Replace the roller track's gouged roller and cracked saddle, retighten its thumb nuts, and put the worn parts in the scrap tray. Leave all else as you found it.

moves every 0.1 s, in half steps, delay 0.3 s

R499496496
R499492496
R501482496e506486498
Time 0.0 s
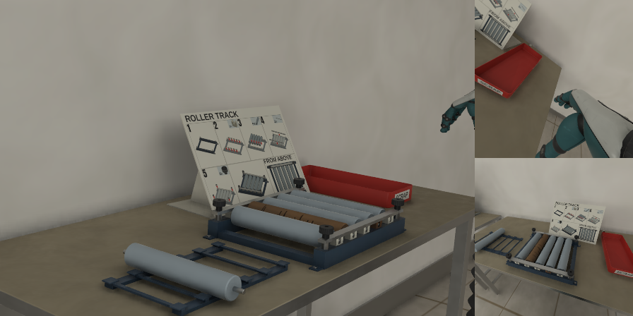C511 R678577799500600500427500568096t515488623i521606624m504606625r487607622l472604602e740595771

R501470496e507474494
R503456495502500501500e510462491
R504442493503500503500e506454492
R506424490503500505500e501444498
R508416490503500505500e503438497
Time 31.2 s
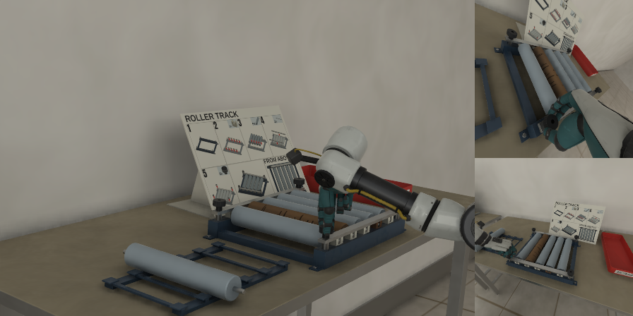C511 R555609627500600500500500600021t517527624i523565626m503563625r490542556l478542551e620586562

R503494497500458500500
R503494497501458502500t500538483
R503494497501456502500
R503494497500456500500
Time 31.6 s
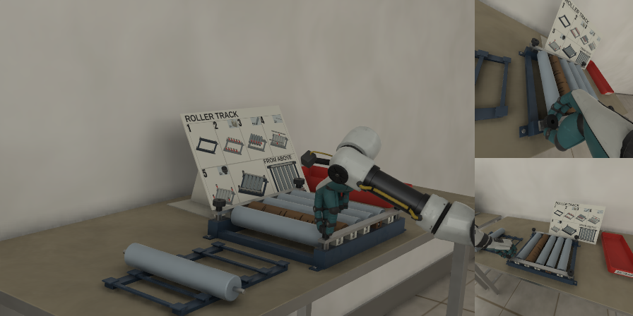C511 R555609627500600500471500596022t517527624i523565626m503563625r490543556l478542551e625589563

R504494499500456500500
R504492499500458500500
R504492499500458500500
R502492499500458500500t499538483
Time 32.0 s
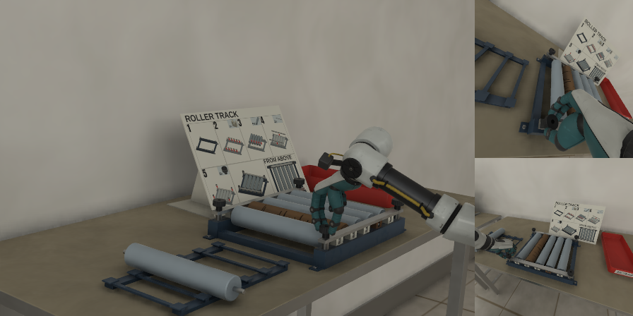C511 R555609627500600500445500584022t516527624i523565626m503563625r490543556l478542551e630591566

R502492499500456500500
R504492499500456500500
R504492499500456500500
R504492499500458500500
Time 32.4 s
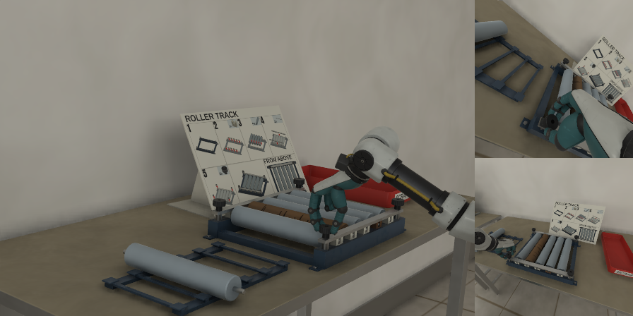C511 R555609627500600500424500565022t516527624i523565626m503563625r490543556l478542551e635592571

R502492499500458500500
R502492499500458500500
R502492499500456500500
R502492501500456500500
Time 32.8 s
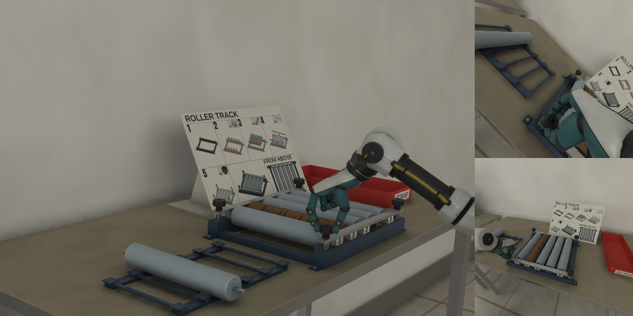C511 R555609627500600500409500541022t514527624i523565626m503564625r490543556l478542551e639592579

R502492501500456500500
R502492501500458500500
R502490501500458500500
R502490501500458500500
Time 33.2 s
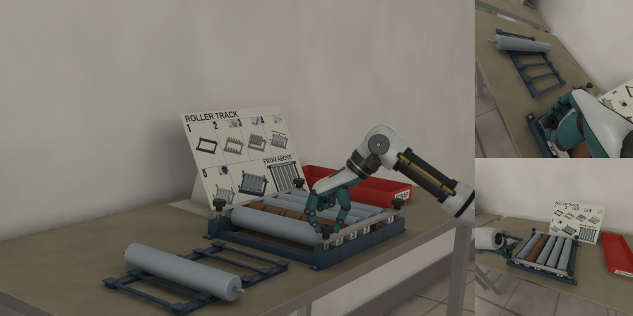C511 R555609627500600500401500513022t514527624i523565626m503564625r490543556l478542551e642590587

R502490501500458500500
R502490501500456500500
R502490501499456498500
R502490501499458498500
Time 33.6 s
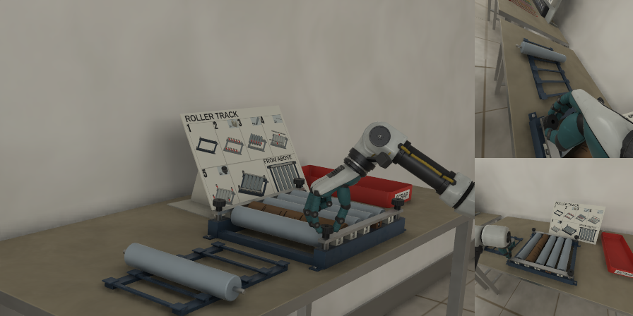C511 R555609627500600500401500485022t514527624i523565626m503564625r490543556l478542551e643587595

R500490500500458500500
R502490499500458500500m502480490
R502490499500456500500
R502490499500456500500
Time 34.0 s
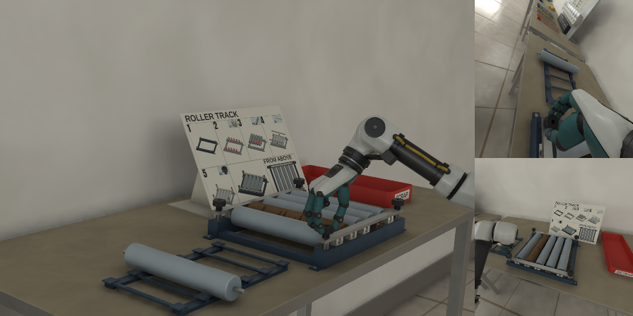C511 R555609627500600500409500458022t513528624i523565626m503564625r490543556l478542551e641584600

R501490502500456500500
R501490502502456499500
R500490500502458499500
R500490500502462499500
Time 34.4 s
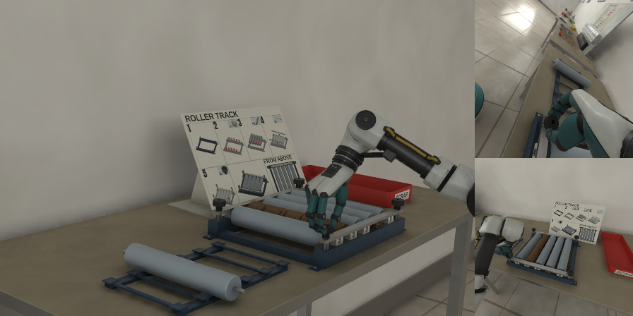C511 R555609627500600500425499434022t512527624i523564625m505565625r490543556l478542551e636580603

R501490502499468498500
R501490502499478498500t504537484m501480491
hold
hold
